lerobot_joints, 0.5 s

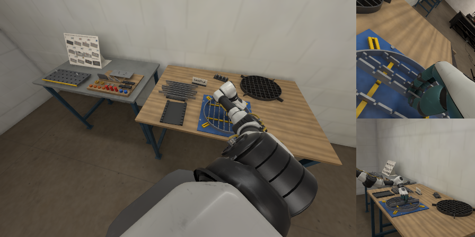R joints 11 50 56 14 -98 118, 236 -720 59, -5 -4 -100, -79 -61 6, 0, tips 15 39 124, 24 53 125, 6 53 125, -10 42 56, -22 42 51. Torso joints 453. Base. Head -38 52. Camera 50 -54 698, 48 -38 -79, -62 -79 0
{"j1.pos": 11.2, "j2.pos": 50.0, "j3.pos": 55.8, "j4.pos": 13.8, "j5.pos": -97.7, "j6.pos": 117.9, "grip.pos": 0, "thumb_x.pos": 14.7, "thumb_y.pos": 38.6, "thumb_z.pos": 123.9, "index_x.pos": 23.8, "index_y.pos": 53.1, "index_z.pos": 125.3, "middle_x.pos": 6.4, "middle_y.pos": 52.9, "middle_z.pos": 125.3, "ring_x.pos": -9.8, "ring_y.pos": 42.3, "ring_z.pos": 56.2, "little_x.pos": -22.2, "little_y.pos": 42.1, "little_z.pos": 51.0, "t1.pos": 452.7, "forward.pos": 0.0, "left.pos": 0.0, "turn_left.pos": 0.0, "pan.pos": -38.0, "tilt.pos": 52.0}

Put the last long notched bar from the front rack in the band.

{"j1.pos": 11.9, "j2.pos": 48.9, "j3.pos": 53.6, "j4.pos": 12.5, "j5.pos": -95.9, "j6.pos": 117.4, "grip.pos": 0, "thumb_x.pos": 15.8, "thumb_y.pos": 50.7, "thumb_z.pos": 119.7, "index_x.pos": 21.8, "index_y.pos": 46.5, "index_z.pos": 122.3, "middle_x.pos": 5.3, "middle_y.pos": 47.3, "middle_z.pos": 122.5, "ring_x.pos": -9.9, "ring_y.pos": 42.5, "ring_z.pos": 56.1, "little_x.pos": -21.8, "little_y.pos": 42.1, "little_z.pos": 50.9, "t1.pos": 452.8, "forward.pos": 0.0, "left.pos": 0.0, "turn_left.pos": 0.0, "pan.pos": -38.0, "tilt.pos": 52.0}
